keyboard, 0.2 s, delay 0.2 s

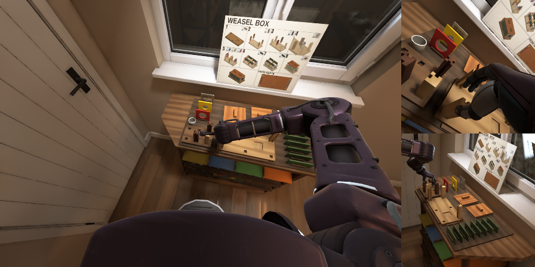R 92 579 348, 0 100 1, 26 -1 97, 34, tips 13 16 104, 20 63 106, 5 63 106, -8 34 54, -18 32 49. Base. Head 3 58. Camera 722, 0 85 52, 100 0 0

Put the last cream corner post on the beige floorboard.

> a16 f6 w5 x1
